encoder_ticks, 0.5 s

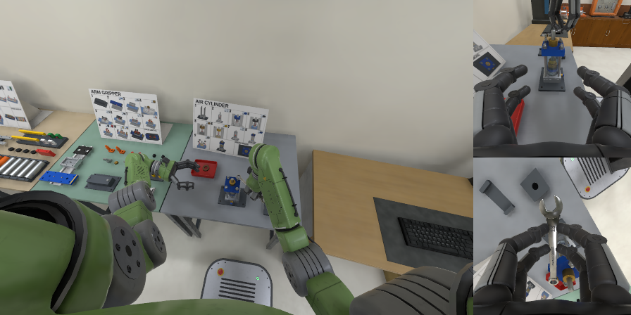R joints -27 -18 58 74 119 150 2, 423 -23 170, 1 1 -100, -80 60 0, 8, tips 18 -10 146, 18 13 146, -18 12 146, -18 -10 145. L joints 39 19 37 14 133 -164 40, 461 259 160, 0 -97 -26, -100 0 0, 72, tips 18 44 147, 18 -44 147, -18 -43 147, -18 44 146. Torso joints 828. Base. Camera 106 12 845, 58 8 -81, 14 -99 0
1746,1846,2713,2887,3403,3751,2072,8,18,-10,146,18,13,146,-18,12,146,-18,-10,145,2487,2263,2464,2203,3564,182,2503,72,18,44,147,18,-44,147,-18,-43,147,-18,44,146,828,0,0,2048

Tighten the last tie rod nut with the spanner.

1745,1799,2766,2885,3371,3783,2028,0,19,23,123,18,-34,108,-18,-35,109,-18,34,110,2487,2262,2465,2203,3564,181,2504,72,18,44,147,18,-44,147,-18,-44,147,-18,44,147,828,0,0,2048
